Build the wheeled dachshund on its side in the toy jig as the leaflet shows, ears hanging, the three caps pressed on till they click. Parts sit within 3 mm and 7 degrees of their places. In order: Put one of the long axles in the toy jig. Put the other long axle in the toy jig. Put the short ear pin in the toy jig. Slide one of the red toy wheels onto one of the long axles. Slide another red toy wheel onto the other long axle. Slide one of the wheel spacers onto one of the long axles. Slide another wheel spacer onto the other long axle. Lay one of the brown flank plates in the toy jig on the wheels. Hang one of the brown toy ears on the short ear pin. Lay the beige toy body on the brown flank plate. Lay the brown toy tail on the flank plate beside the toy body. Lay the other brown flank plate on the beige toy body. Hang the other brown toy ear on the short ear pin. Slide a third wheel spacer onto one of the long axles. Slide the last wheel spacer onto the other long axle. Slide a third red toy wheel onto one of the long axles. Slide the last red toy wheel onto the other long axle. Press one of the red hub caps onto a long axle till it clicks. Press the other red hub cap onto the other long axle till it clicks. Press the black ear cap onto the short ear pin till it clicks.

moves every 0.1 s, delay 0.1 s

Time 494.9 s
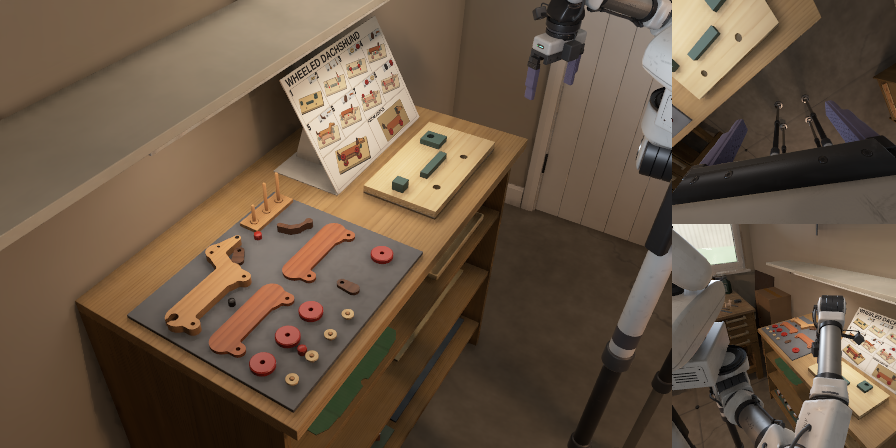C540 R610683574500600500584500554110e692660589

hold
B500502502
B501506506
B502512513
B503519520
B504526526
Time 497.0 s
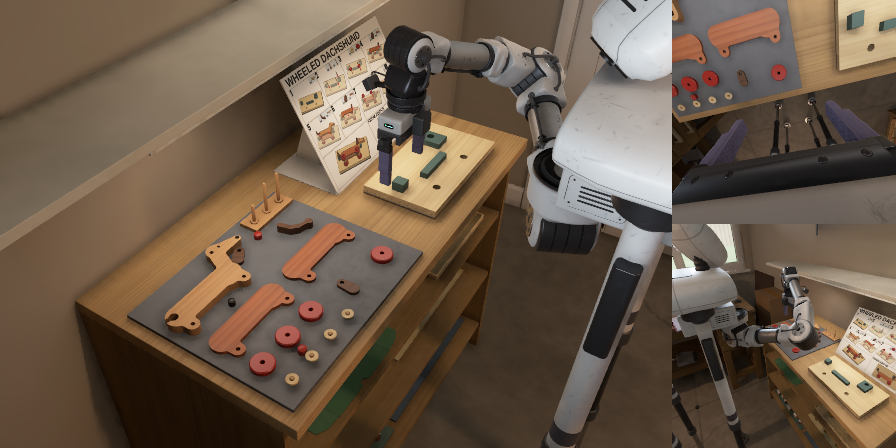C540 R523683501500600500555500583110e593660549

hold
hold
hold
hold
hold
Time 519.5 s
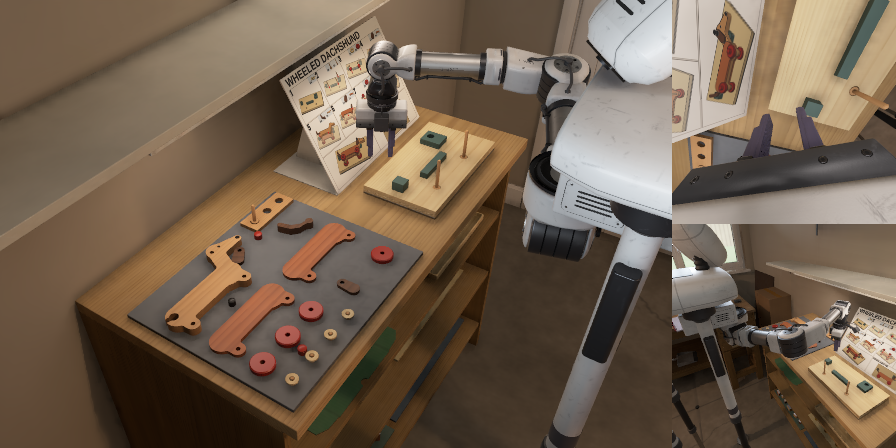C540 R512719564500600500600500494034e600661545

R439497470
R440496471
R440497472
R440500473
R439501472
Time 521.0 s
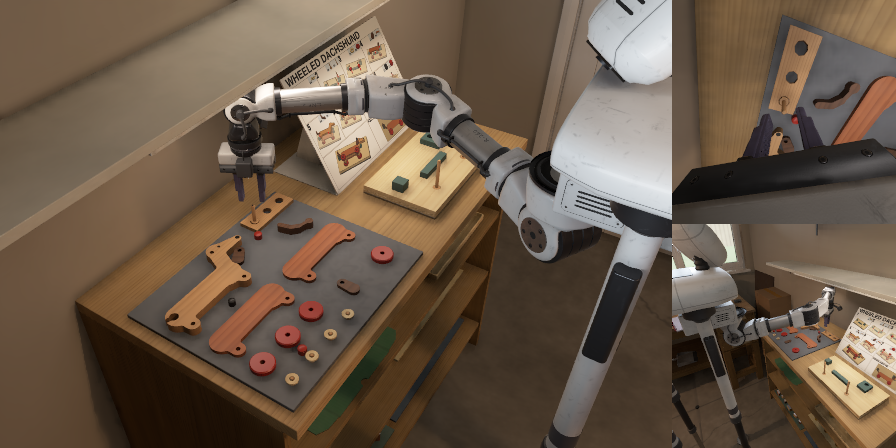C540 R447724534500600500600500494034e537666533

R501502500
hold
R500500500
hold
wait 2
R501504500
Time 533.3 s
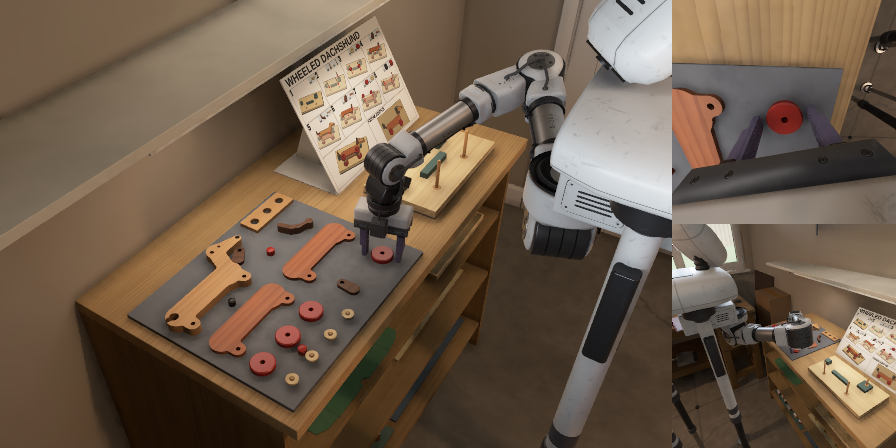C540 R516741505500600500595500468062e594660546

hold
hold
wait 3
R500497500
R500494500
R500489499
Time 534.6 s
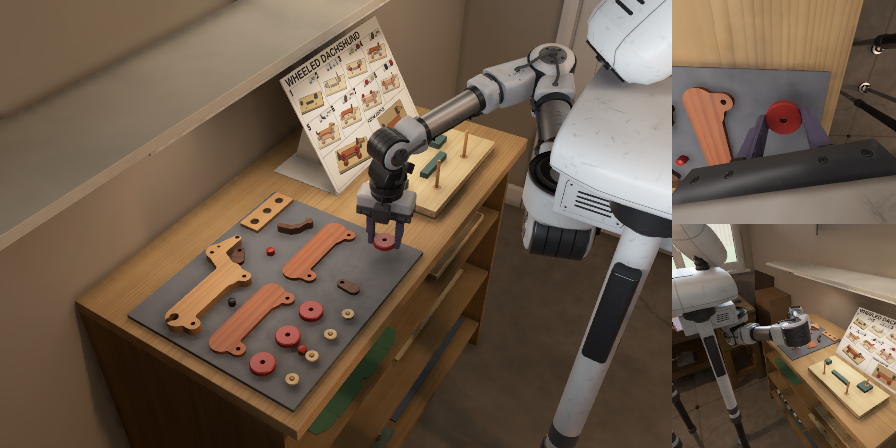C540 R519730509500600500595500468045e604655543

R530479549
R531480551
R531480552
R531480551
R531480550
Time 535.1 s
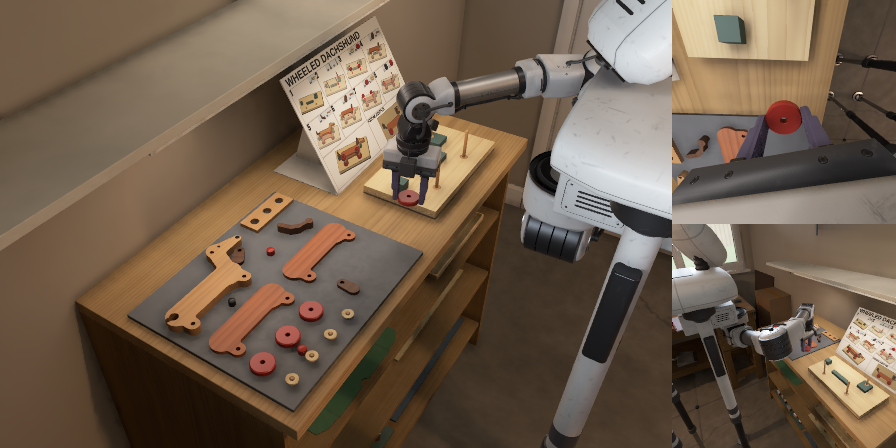C540 R533721531500600500595500468045e623655536

R530481548
R528485544
R525489540
R520495532
R515500524
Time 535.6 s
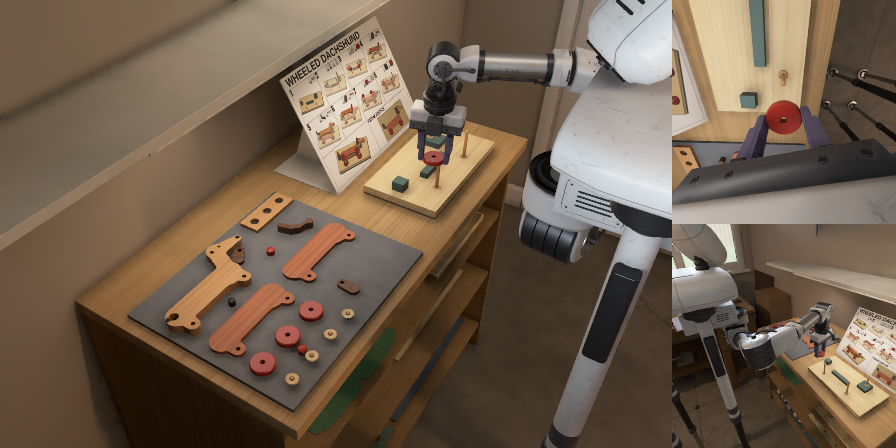C540 R548712554500600500595500468045e635656529

R508507514
R502511506
R499510501
R499506499
hold
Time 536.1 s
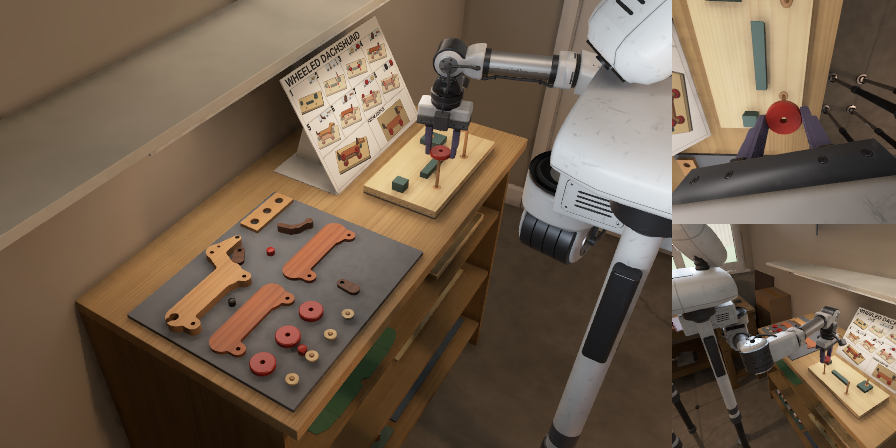C540 R552715561500600500595500468045e636659529

hold
hold
R500504500
R500507500
R500509500
R499507500
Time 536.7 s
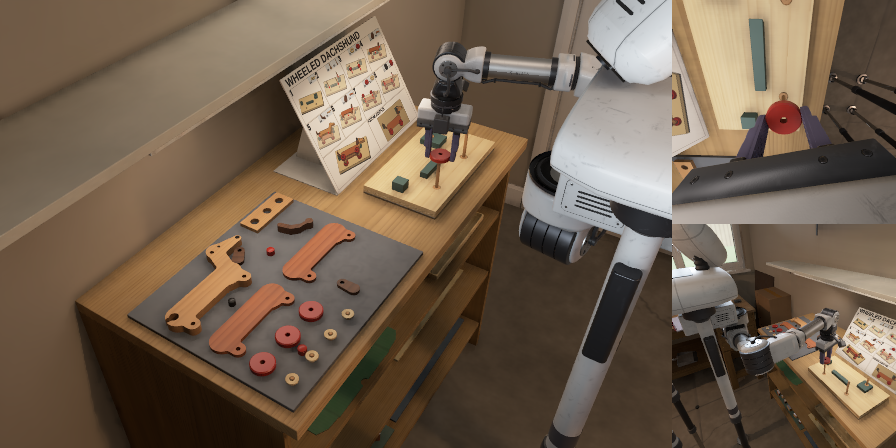C540 R552717560500600500595500468045e636660529

R499507500
R500509500
R500519500
R499528499
R499532499
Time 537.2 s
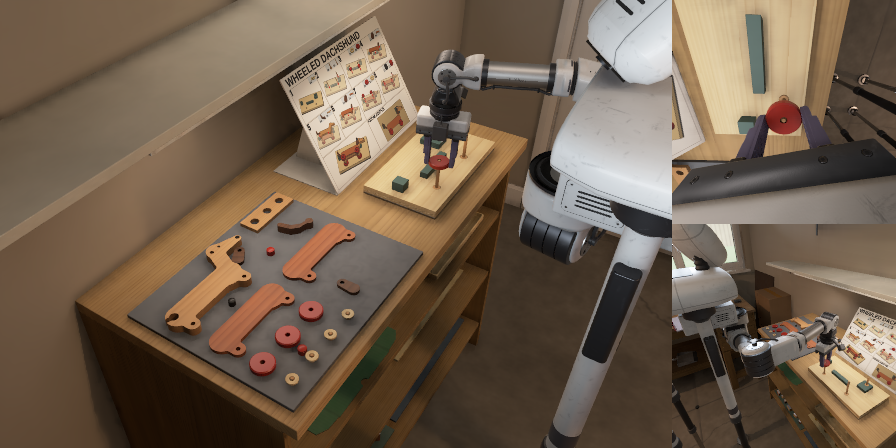C540 R551724560500600500595500468045e636664530

R500531500
R501524500
R500516500
R500508500
R500505500
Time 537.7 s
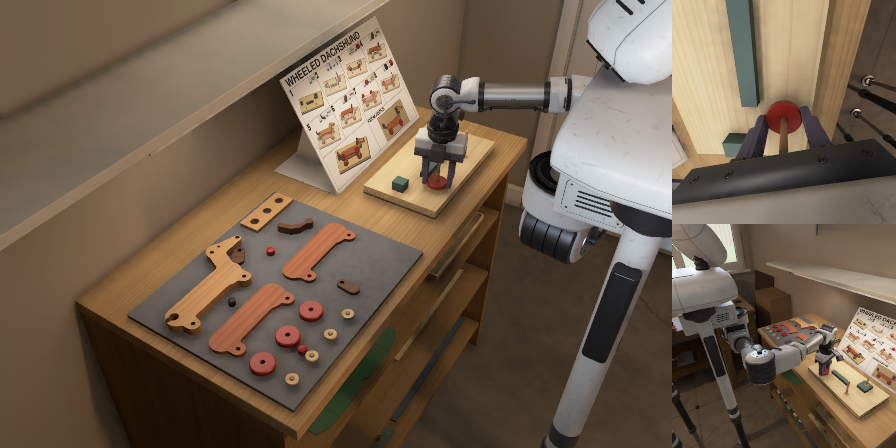C540 R551736560500600500595500468045e636669531

hold
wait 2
R500500500500500500514
R500500500500500500513
hold
hold
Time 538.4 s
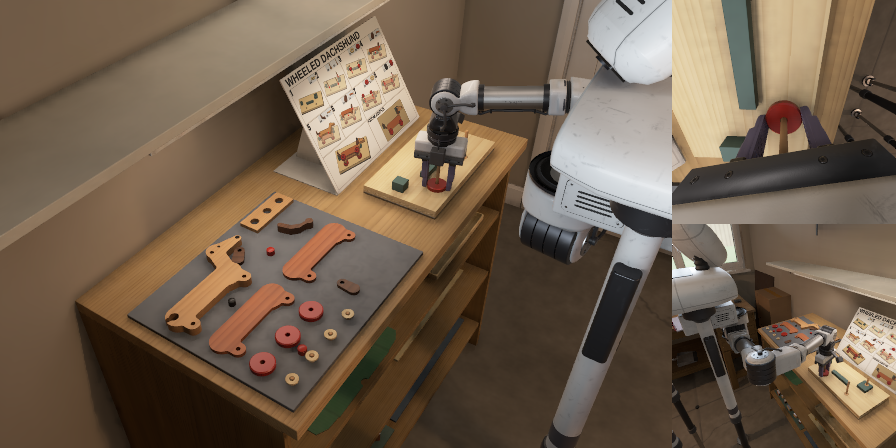C540 R551737560500600500595500468048e637669531

hold
hold
R500497500
R500491500
R501480501
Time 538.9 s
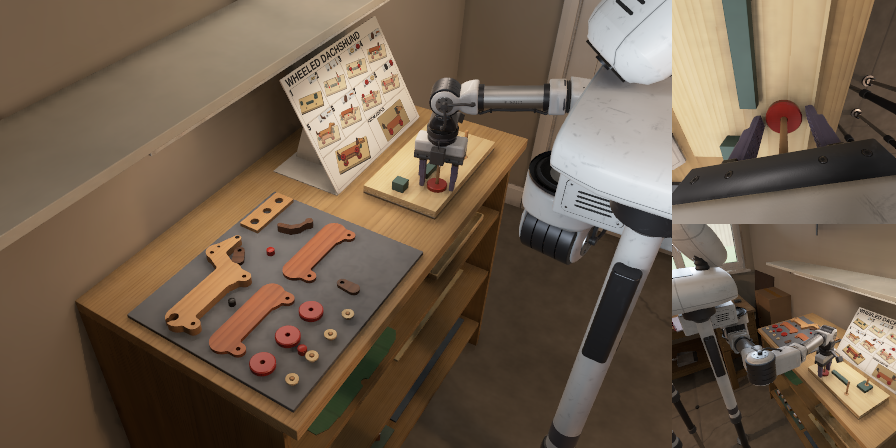C540 R551736560500600500595500468058e637669531

R501466501
R499458498
R495458492
R486468481
R475480467500498500500
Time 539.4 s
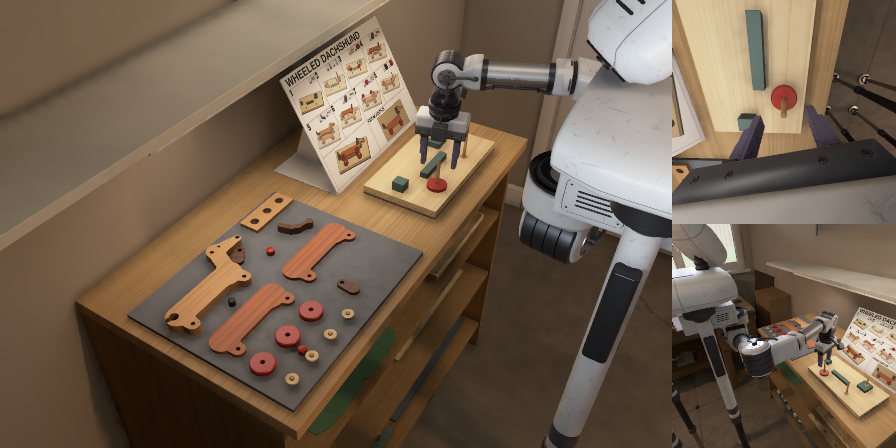C540 R549717557500600500595500468058e635659530

R466493454500497500504
R462502446499495500500
R459505443499495500500
R458505443500495500500
R457505443500495500500
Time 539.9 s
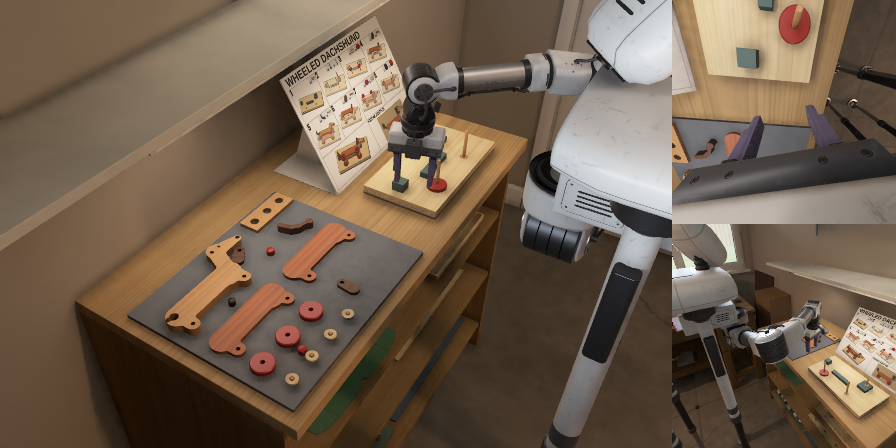C540 R532717534500600500597500474062e625655535

R458505443500494500500
R459506443499494500500
R459508443499494500500
R458508443499495501500e431511510
R456507444500495501500e426514505
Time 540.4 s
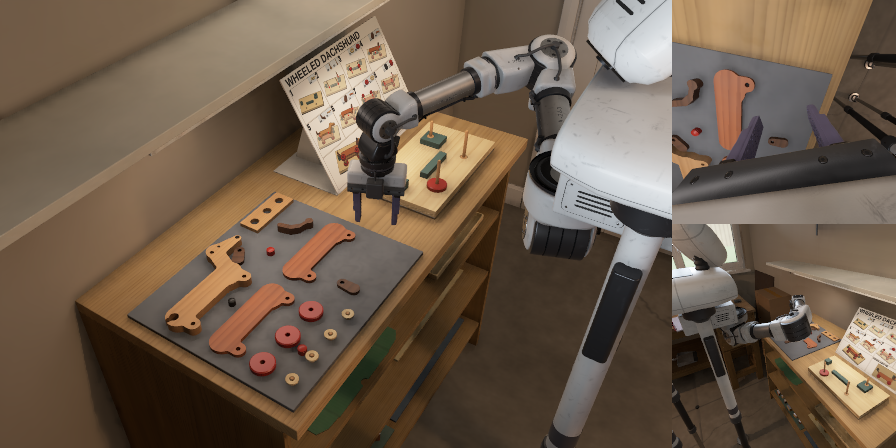C540 R508720503501600500599499485062e588653544

R455508443500495501500
R455510443500494500500
R458511444499495500500
R463509449499496501500
R469510457500498501500
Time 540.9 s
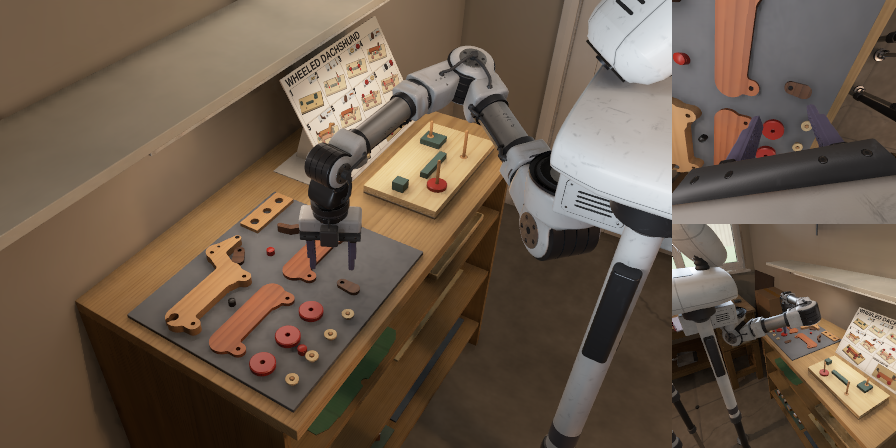C540 R487725475501600500600499493062e551655538

R477514467
R485517479
R493518491
R498515499
R500510500
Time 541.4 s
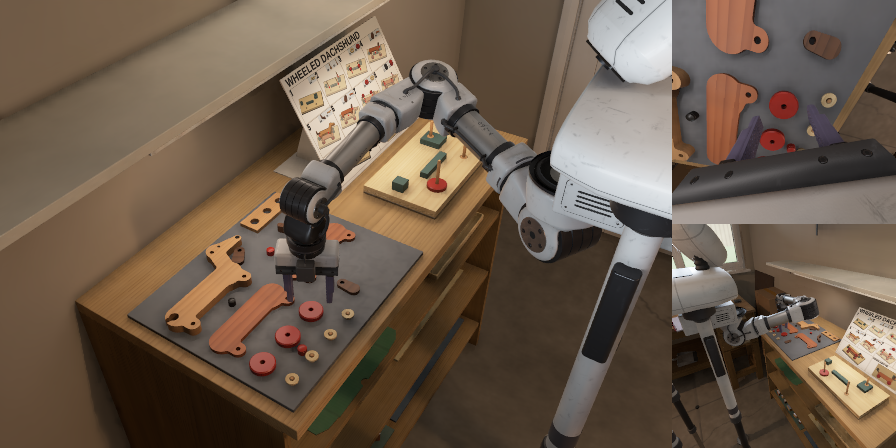C540 R480733465500600500600500494062e538659532

R500505500
R500502500
hold
hold
R500503501
R500507501
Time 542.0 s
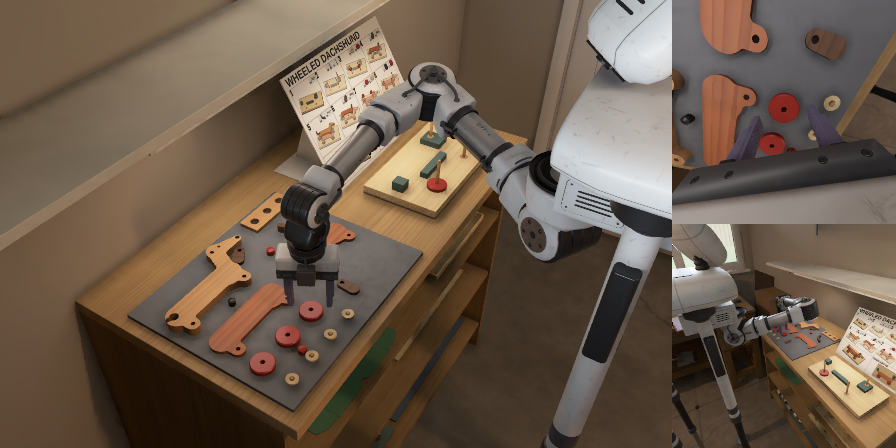C540 R480734465500600500600500494062e538660532

R499510500
R499510500
R499510500
R500510501
R500508501
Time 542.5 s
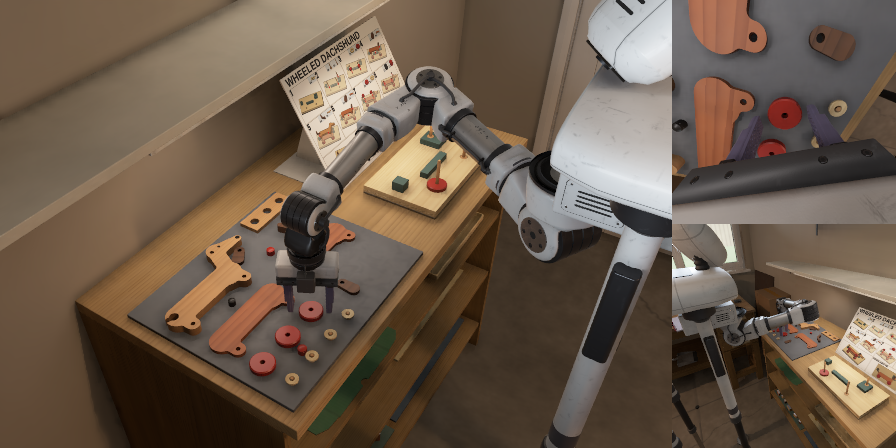C540 R480739465500600500600500494062e537662532

R501506501
hold
R500501500
hold
R500500500500500500474
hold
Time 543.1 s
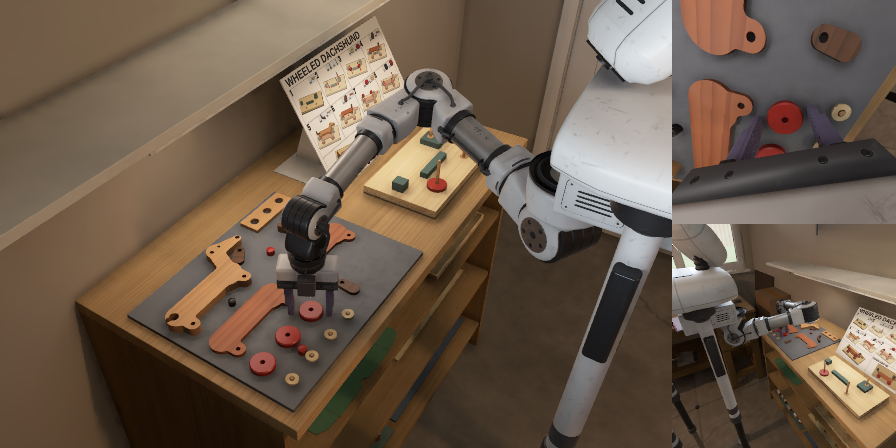C540 R480741466500600500600500494062e537663533

hold
hold
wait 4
R500498500
R500495500
R500490500
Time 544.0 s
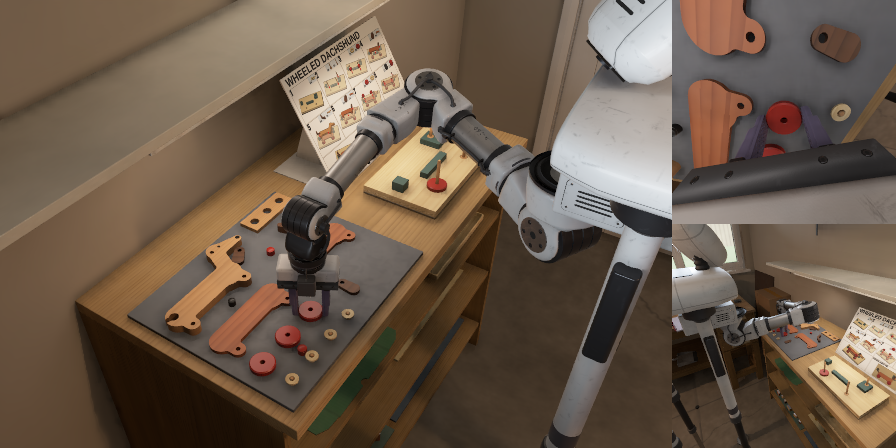C540 R480741466500600500600500494047e537663533

R501485502
R506480509
R513477518500501500500
R523479532500503500500
R532483544500505500500
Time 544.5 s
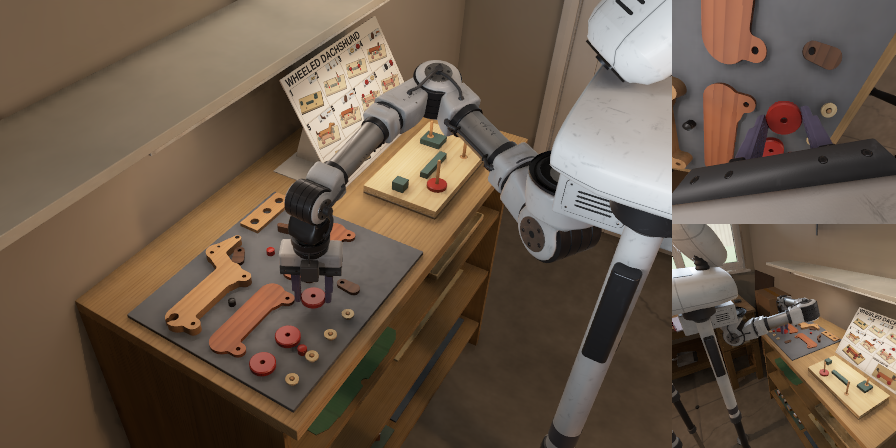C540 R482733469500600500600500493047e543659535

R536488552500506500500
R537491554500507499500
R538491553500507499500
R540490552500507499500
R541490554500507500500
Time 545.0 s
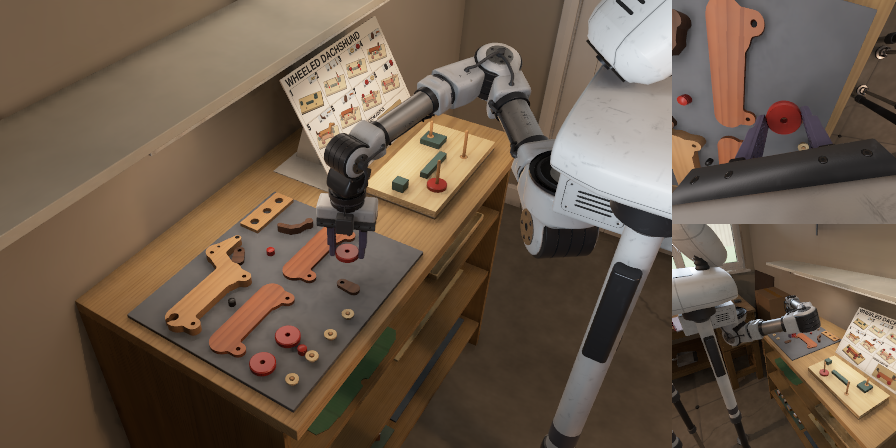C540 R500726494500600500599500483047e574655544

R541491555500507500500
R540492556500508499500
R539492556500508499500
R538491556501508499500
R537491555501507500500
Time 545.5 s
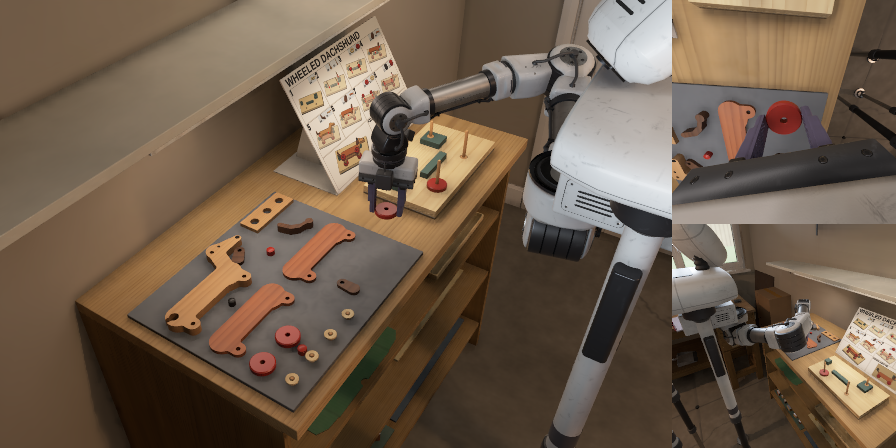C540 R521722521500600499595500470047e609656542

R537491555501507500500
R538493555500507500500
R538492555500507499500
R538490554500507499500
R539489554501508499500
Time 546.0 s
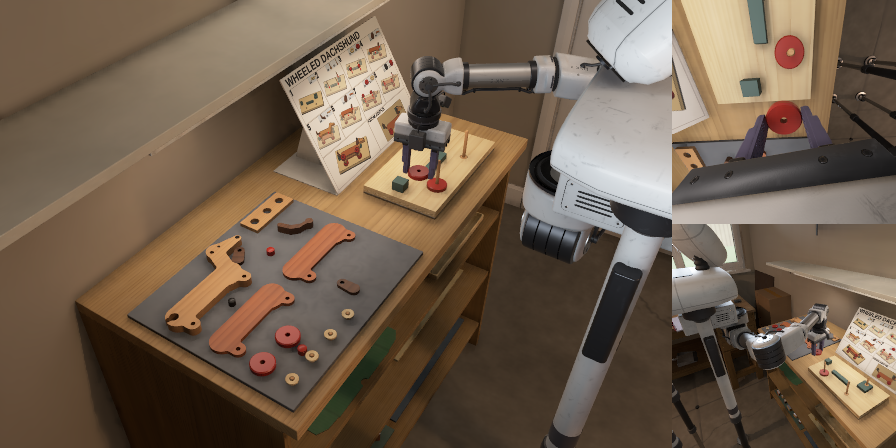C540 R540717549499600499591500459047e629659534

R539490554501508500500
R539490554500507500500
R538489553500507500500
R535491549501505499500
R530494544501503499500
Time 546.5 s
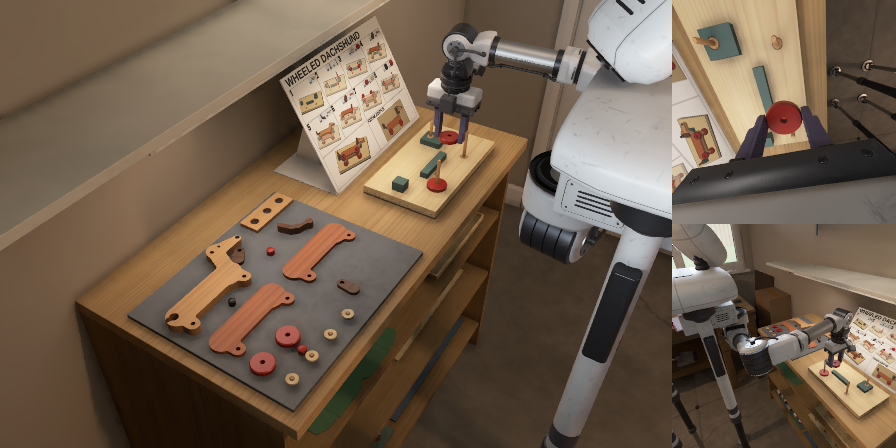C540 R562711578499600499584500446047e637660529

R523500535
R517507526
R510512515501500500500
R504514506
R501510501
